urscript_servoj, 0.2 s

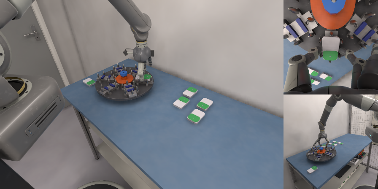R joints 7 57 -22 87 16 48 -54, 628 -230 96, 0 0 -100, 100 0 0, 55, tips 0 -41 176, 30 124 157, 0 38 178, -30 125 157. Torso joints 940. Base. Camera -147 -376 556, 78 16 -61, 17 -98 -5
servoj([0.1174, 0.9962, -0.3855, 1.5242, 0.2815, 0.8353, -0.9374])
rq_move(163)
set_thumb([0.000, -0.041, 0.176])
set_index([0.030, 0.124, 0.157])
set_middle([0.000, 0.038, 0.178])
set_ring([-0.030, 0.125, 0.157])
set_torso([0.940])
set_base([0.000, 0.000, 0.0000])

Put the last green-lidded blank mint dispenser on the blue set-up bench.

servoj([0.1188, 0.9984, -0.3832, 1.5258, 0.2853, 0.8284, -0.9374])
rq_move(195)
set_thumb([0.000, -0.035, 0.176])
set_middle([0.000, 0.032, 0.178])
set_base([0.000, 0.000, -0.0001])
